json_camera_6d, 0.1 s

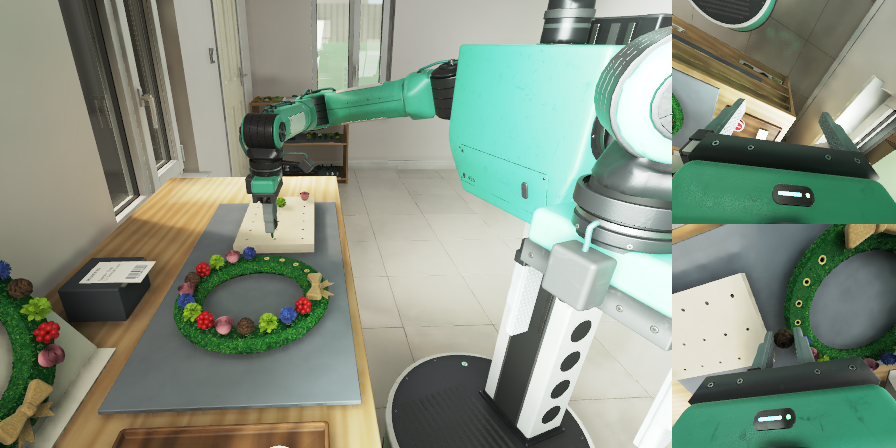R -147 -1 861, 0 90 44, -2 44 -90, 28. L 191 114 304, 0 90 43, 35 40 -84, 110. Base. Camera 485, 1 -90 -43
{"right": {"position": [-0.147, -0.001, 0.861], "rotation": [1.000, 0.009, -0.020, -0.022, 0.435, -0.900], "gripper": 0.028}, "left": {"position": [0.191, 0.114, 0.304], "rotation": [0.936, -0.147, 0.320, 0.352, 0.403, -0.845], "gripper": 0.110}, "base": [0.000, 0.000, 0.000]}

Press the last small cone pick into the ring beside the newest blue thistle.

{"right": {"position": [-0.154, 0.017, 0.848], "rotation": [1.000, 0.013, -0.018, -0.022, 0.431, -0.902], "gripper": 0.000}, "left": {"position": [0.191, 0.114, 0.304], "rotation": [0.936, -0.147, 0.320, 0.352, 0.403, -0.845], "gripper": 0.110}, "base": [0.000, 0.000, 0.000]}
